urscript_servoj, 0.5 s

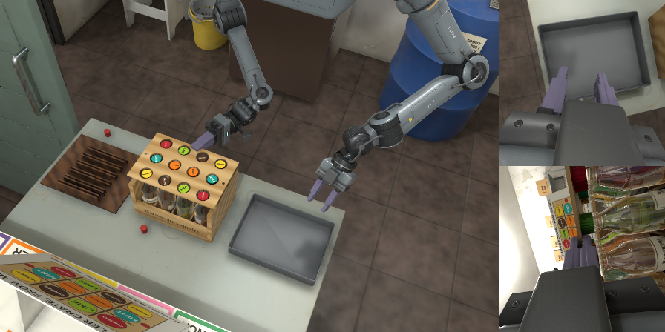R joints -18 0 -43 78 68 21 108, 382 -149 1040, 94 -35 0, 1 0 -100, 5. L joints -11 50 -26 116 -22 -41 54, 410 246 1035, 55 -20 -81, -35 -94 0, 39. Torso joints 698. Base. Camera 1162 268 2134, -57 -18 -80, -38 92 6
servoj([-0.3056, 0.0086, -0.7554, 1.3695, 1.1933, 0.3676, 1.8863]) # right
rq_move(243) # right
servoj([-0.1950, 0.8657, -0.4547, 2.0166, -0.3802, -0.7172, 0.9419]) # left
rq_move(148) # left
set_torso([0.698])
set_base([0.000, 0.000, 0.0000])

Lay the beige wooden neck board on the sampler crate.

servoj([-0.2789, -0.0412, -0.7105, 1.2298, 1.1850, 0.4297, 1.9615]) # right
rq_move(255) # right
set_base([0.000, 0.000, -0.0003])
